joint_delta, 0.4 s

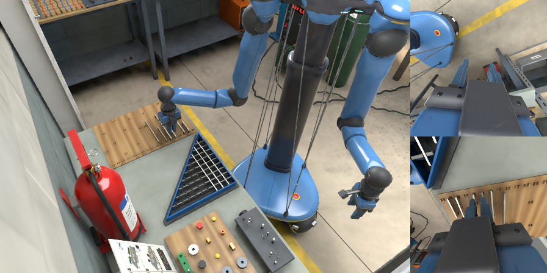R joints 61 2 105 1 -107 -111, 260 -532 69, 1 1 -100, 77 -64 0, 13. L joints 14 0 109 0 -109 90, 419 301 77, 0 0 -100, 97 24 0, 46. Torso joints 677. Base. Camera 1119 -38 1154, -61 -23 -76, -33 94 -2

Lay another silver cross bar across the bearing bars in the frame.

R607568402494532392500 L500500499500500500500 B500500500
